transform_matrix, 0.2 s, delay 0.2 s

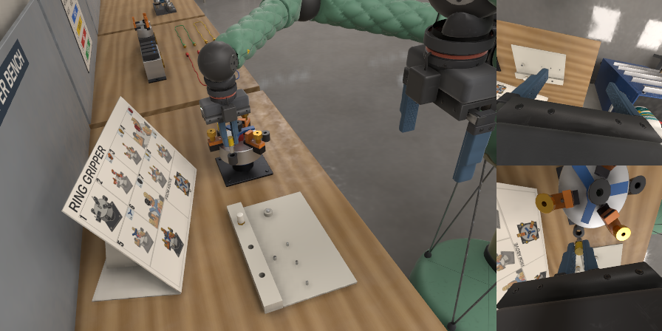R 868 -152 155, 0 0 -100, -99 -11 0, 15. L 655 301 376, 0 0 -100, 0 100 0, 110. Camera 964 657 686, -13 -78 -61, -97 24 -10
right matrix: 0.106 -0.994 -0.004 0.868 -0.994 -0.106 0.004 -0.152 -0.004 0.003 -1.000 0.155; gripper: 0.015
left matrix: -1.000 0.000 -0.002 0.655 0.000 1.000 0.000 0.301 0.002 0.000 -1.000 0.376; gripper: 0.110

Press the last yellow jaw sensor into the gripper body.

right matrix: 0.089 -0.996 -0.006 0.868 -0.996 -0.089 0.000 -0.163 -0.001 0.006 -1.000 0.144; gripper: 0.000
left matrix: -1.000 0.000 -0.001 0.655 0.000 1.000 0.001 0.302 0.001 0.001 -1.000 0.376
